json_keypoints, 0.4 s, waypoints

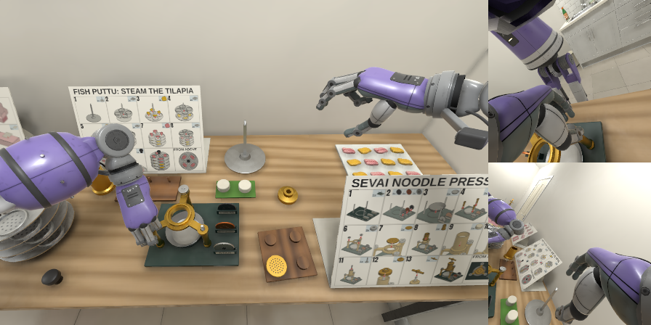R 447 -183 363, 32 38 -86, 56 66 50, 60, tips 15 10 124, 24 85 125, 7 85 125, -10 40 66. L 327 234 123, 0 1 -100, 88 48 0, 25, tips 27 -32 121, 24 -73 125, 6 -73 125, -10 -40 66. Base. Head 0 48. Camera 96 1 621, 67 0 -74, 0 -100 0
{"right": {"points": [408.2, -228.6, 467.1, 424.8, -208.9, 343.3, 469.4, -156.2, 383.5], "thumb": [15.1, 9.7, 124.4], "index": [23.9, 84.6, 125.5], "middle": [6.5, 84.6, 125.4], "ring": [-10.0, 40.0, 66.0]}, "left": {"points": [327.4, 232.8, 242.7, 347.4, 244.8, 122.8, 307.5, 223.0, 122.6], "thumb": [26.9, -32.5, 121.5], "index": [23.9, -72.7, 125.1], "middle": [5.9, -73.3, 125.2], "ring": [-10.0, -40.0, 65.7]}, "base": [0.0, 0.0, 0.000], "head": [-0.001, 0.838]}

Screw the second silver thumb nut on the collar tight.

{"right": {"points": [410.4, -229.1, 466.0, 426.9, -209.2, 342.3, 471.4, -156.8, 382.1], "index": [23.9, 84.8, 125.5], "ring": [-10.0, 40.3, 65.7]}, "left": {"points": [333.6, 229.9, 240.6, 339.7, 261.5, 120.7, 327.6, 199.3, 120.4], "thumb": [13.9, -13.1, 124.0], "index": [23.8, -70.3, 125.1], "middle": [5.9, -70.9, 125.2], "ring": [-10.0, -39.9, 65.6]}, "base": [0.5, -0.2, -0.001], "head": [-0.001, 0.837]}
